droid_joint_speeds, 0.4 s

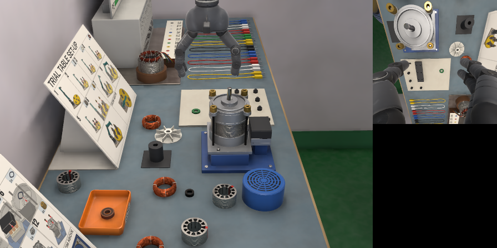R joints 127 38 -124 106 -73 24 138, 749 -253 222, -1 0 -100, 96 26 -1, 121, tips 0 -74 177, 15 70 178, -15 69 178. Torso joints 663. Base. Camera 383 782 727, 33 -78 -53, -93 -37 -3

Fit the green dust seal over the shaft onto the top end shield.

[-0.08, 0.01, -0.17, -0.12, 0.15, -0.07, -1.11, 0.40, 0.000, 0.026, 0.001, 0.000, -0.038, 0.000, 0.000, -0.037, 0.000, 0.000, 0.000, 0.000, 0.000]
